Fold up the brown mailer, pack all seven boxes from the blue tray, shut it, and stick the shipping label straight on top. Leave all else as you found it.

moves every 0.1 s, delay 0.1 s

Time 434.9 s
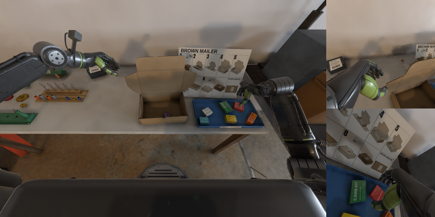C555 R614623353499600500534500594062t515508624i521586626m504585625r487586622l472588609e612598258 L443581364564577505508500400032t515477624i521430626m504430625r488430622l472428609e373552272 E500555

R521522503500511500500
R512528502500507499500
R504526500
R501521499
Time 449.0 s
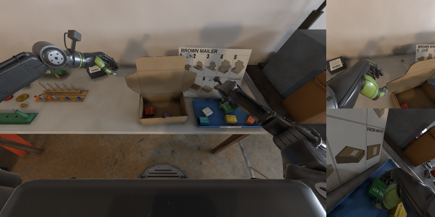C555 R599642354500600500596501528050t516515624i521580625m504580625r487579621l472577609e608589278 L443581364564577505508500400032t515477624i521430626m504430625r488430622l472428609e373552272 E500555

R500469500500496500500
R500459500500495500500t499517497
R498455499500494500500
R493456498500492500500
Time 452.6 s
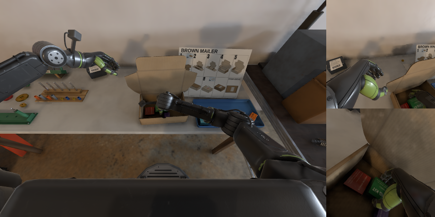C555 R496641349500600500493500600050t515514624i521579625m504579625r488579622l472576609e571596298 L443581364564577505508500400032t515477624i521430626m504430625r488430622l472428609e374552272 E500555

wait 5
Rt500512499i500494500m501496500r500498500
Rt500503500i500499500m500499500r500499500
Rt500498500i500501500m500501500r500502500l500502500
Rt500497500i500504500m500504500r500504500l500504500
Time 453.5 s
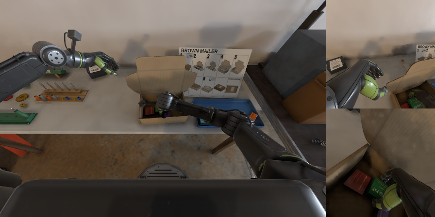C555 R496641349500600500493500600052t516513624i521580626m504579626r488579622l472576609e571596298 L443581364564577505508500400032t515477624i521430626m504430625r488430622l472428609e374552272 E500555

Rt500494500i500506500m500506500r500507500l500509500
Rl500511500
R501499499t500497500l500507500
hold
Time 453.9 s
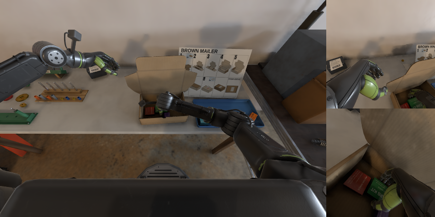C555 R496640349500600500493500600063t516507624i521586626m504585625r488586622l472587609e571596298 L443581364564577505508500400032t515477624i521430626m504430625r488430622l472428609e374552272 E500555

Rt499501500
hold
R501495499
R501482499
R501468499e501486509
R501459499e501482512
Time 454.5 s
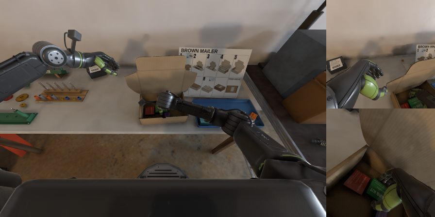C555 R496635349500600500493500600063t515508624i521586626m504586625r488586622l472588609e571593299 L443581364564577505508500400032t515477624i521430626m504430625r488430622l472428609e374552272 E500555

R503455499500499500500e502481511
R510457498500496500500e509482508
R520463496500492500500
R533476493500488500500
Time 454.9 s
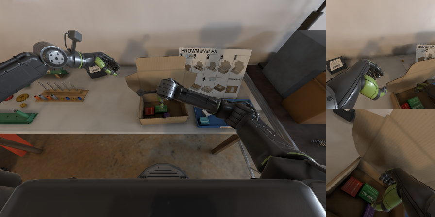C555 R499618348500600500489500599063t515508624i521586626m504586625r488586622l472588609e576586302 L443582364564577505508500400032t515477624i521430626m504430625r488430622l472428609e374552272 E500555

R542487492500485500500
R546494491499483500500
R546497491499483500500
R546498492500483500500
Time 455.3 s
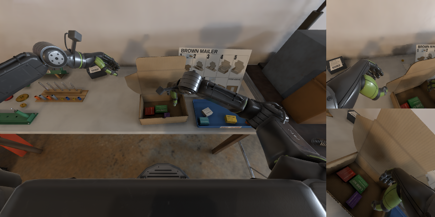C555 R516613345500600500466500594063t515508624i521586626m504586625r488586622l472588609e597582293 L443582364564577505508500400032t515477624i521430626m504430625r488430622l472428609e373552272 E500555

R546499492500483500500
R546499491500483500500
R546500492500483500500
R546502492500483500500
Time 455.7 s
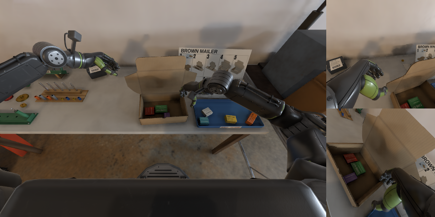C555 R536612341500600500443500582063t515508624i521586626m504586625r488586622l472588609e615576279 L443582364564577505508500400032t515477624i521430626m504430625r488430622l472428609e373552272 E500555

R546503492500483500500
R546504492500483500500
R546506491499483500500
R545507491500483500500
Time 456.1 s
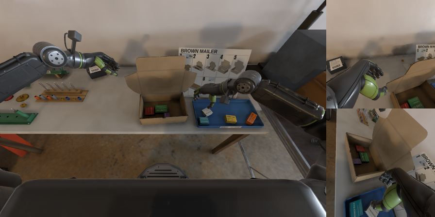C555 R553614339500600500426500568063t515508624i521586626m504586625r488586622l472588609e623570268 L443582364564577505508500400032t515477624i521430626m504430625r488430622l472428609e373552272 E500555

R544508491500483500500
R544509491500483500500
R545509492500483500500
R544510492500483500500
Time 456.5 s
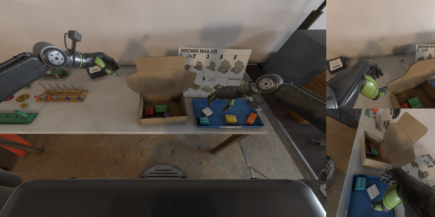C555 R576618335500600500410500544063t515508624i521586626m504586625r488586622l472588609e628565258 L443582364564577505508500400032t515477624i521430626m504430625r488430622l472428609e373552272 E500555

R543510491500483500500
R543512491500484499500e500499500
R538516492500485499500e499501504
R526524495500489500500
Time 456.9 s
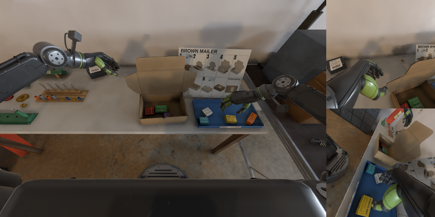C555 R594624331500600500402500521063t515508624i521586626m504586625r488586622l472588609e628565257 L443582364564577505508500400032t515477624i521430626m504430625r488430622l472428609e373553272 E500555

R514529497500494500500
R506526498500498499500
R501522499
R499518500
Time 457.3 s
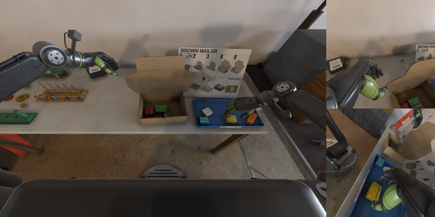C555 R600635330499600500401499513063t515508624i521586626m504586625r488586622l472588609e627569259 L443581364564577505508500400032t515477624i521430626m504430625r488430622l472428609e373552272 E500555

R499516499
R500512499
R500507499
hold
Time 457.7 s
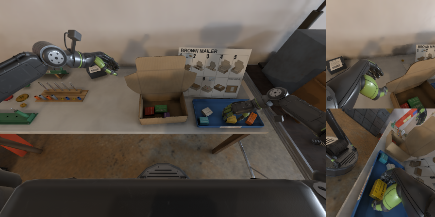C555 R600642330500600500401500514063t515508624i521586626m504586625r488586622l472588609e626572260 L443581364564577505508500400032t515477624i521430626m504430625r488430622l472428609e373552272 E500555

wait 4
R499499500
hold
hold
Rt500502500i500498500m500497500r500498500l501498500
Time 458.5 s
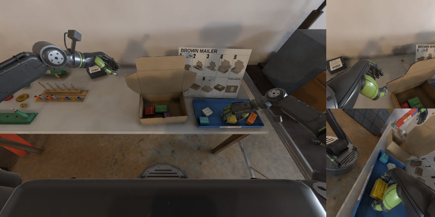C555 R600642330500600500401500514063t515508624i521586626m504586625r488586622l472588609e626572260 L443581364564577505508500400032t515477624i521430626m504430625r488430622l472428609e373552272 E500555

Rt500505500i500493500m500493500r500493500l501494500
Rt500506500i500497500m500499500r500494500
Ri500495500m500495500r500495500l500495500
Rt500504500i500495500m500495500r500495500l500495500
Rt500499500i499500500
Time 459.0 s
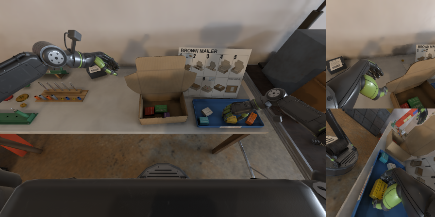C555 R600642330500600500401500514054t515513624i521581626m504582626r488580622l473582609e626572260 L443581364564577505508500400032t515477624i521430626m504430625r488430622l472428609e373552272 E500555

Rt500505500i500499500m500500499
Rt501513498i500496499m500500499
Rt501520497i500491499m500498499
Rt501517497m500495499r500497499
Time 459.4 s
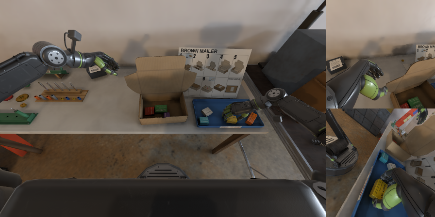C555 R600642330500600500401500514051t515515624i521581625m504581625r488577622l473578609e626572260 L443581364564577505508500400032t515477624i521430626m504430625r488430622l472428609e373552272 E500555

Rt501517498i499488499m500492499l500498500
R499489499500501500500
R499476499500503500500
R500464499500504500500t500518497m500494499
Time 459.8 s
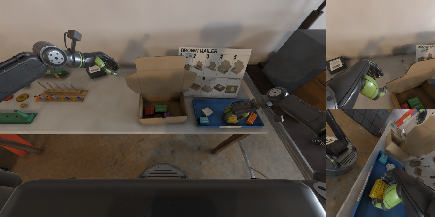C555 R600638330500600500401500516050t515515624i521579626m504580625r487574621l473576609e627570258 L443581364564577505508500400032t515477624i521430626m504430625r488430622l472428609e373552272 E500555

R500456499500505500500
R496454500500507500500
R491456501500509500500
R482466504500512500500
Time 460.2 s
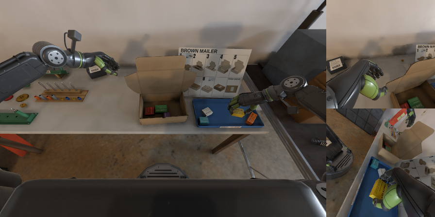C555 R598619331500600500403500526050t515515624i521580626m504580625r487574621l473576609e630563254 L443581364564577505508500400032t515477624i521430626m504430625r488430622l472428609e373552272 E500555

R472477506500514500500
R465487506500515501500
R463492506500516501500
R462494506500516500500e499499506
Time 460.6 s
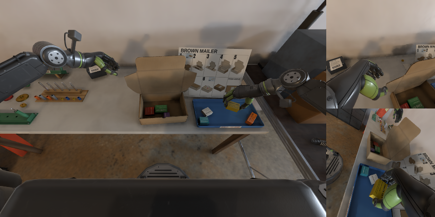C555 R586613333500600500410500544050t515515624i521580626m504580625r487574621l473576609e630561254 L443581364564577505508500400032t515477624i521430626m504430625r488430622l472428609e373552272 E500555

R462495506500515500500 Le500497500
R461497506500516501500
R461499506500516501500
R461500506500516500500
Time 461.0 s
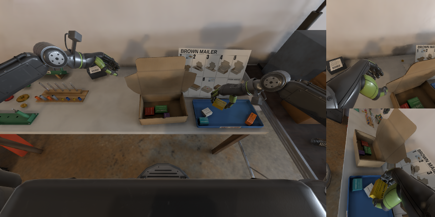C555 R570613336500600499423500564050t515515624i521580626m504580625r487574621l473576609e629562258 L443582364564577505508500400032t515477624i521430626m504430625r488430622l472428609e373552272 E500555

R462498507501516500500
R462498506501516500500
R462499506500516500500
R462499507500516500500
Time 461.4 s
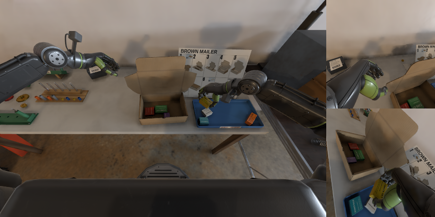C555 R551612340500600500443500582050t515515624i521579626m504580625r487574621l473576609e622569270 L443582364564577505508500400032t515477624i521430626m504430625r488430622l472428609e373552272 E500555

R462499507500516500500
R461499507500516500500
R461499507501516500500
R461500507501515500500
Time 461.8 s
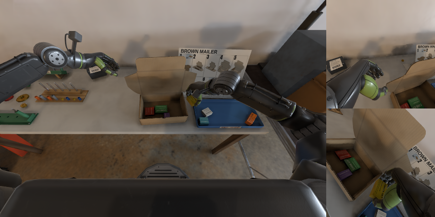C555 R534613343500600500464500593050t515515624i521579626m504580625r487574621l473576609e610577284 L443582364564577505508500400032t515477624i521430626m504430625r488430622l472428609e373552272 E500555

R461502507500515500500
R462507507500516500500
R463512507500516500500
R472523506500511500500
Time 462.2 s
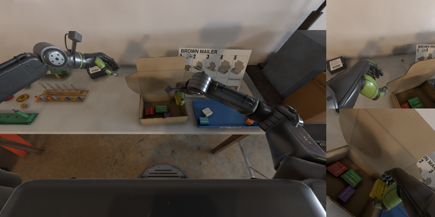C555 R517616347500600499487501599040t515522624i520575625m504577625r488574621l473576609e592584296 L443582364564577505508500400032t515477624i521430626m504430625r488430622l472428609e373552272 E500555

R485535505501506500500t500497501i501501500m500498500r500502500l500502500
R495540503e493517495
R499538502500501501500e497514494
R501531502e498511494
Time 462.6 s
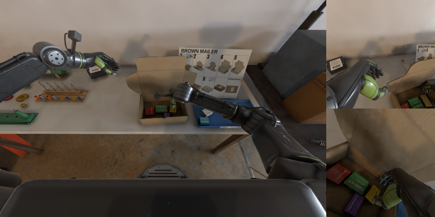C555 R513631349500600499493501600040t515520624i521575625m504575625r487575621l473578609e586590295 L443581364564577505508500400032t515477624i521430626m504430625r488430622l472428609e373552272 E500555

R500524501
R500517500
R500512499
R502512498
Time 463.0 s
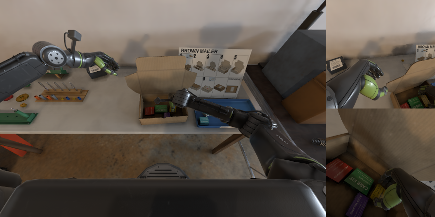C555 R512637351499600500493500600043t513518624i521576625m504575625r487576621l473578609e586593295 L443581364564577505508500400032t515477624i521430626m504430625r488430622l472428609e373552272 E500555

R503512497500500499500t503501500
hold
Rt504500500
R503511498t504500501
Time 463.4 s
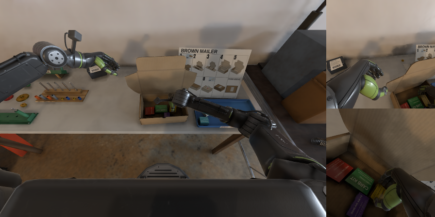C555 R512638351500600499492501600042t513518623i521576625m504575625r487576621l473578609e585593295 L443581364564577505508500400032t515477624i521430626m504430625r488430622l472428609e374552273 E500555

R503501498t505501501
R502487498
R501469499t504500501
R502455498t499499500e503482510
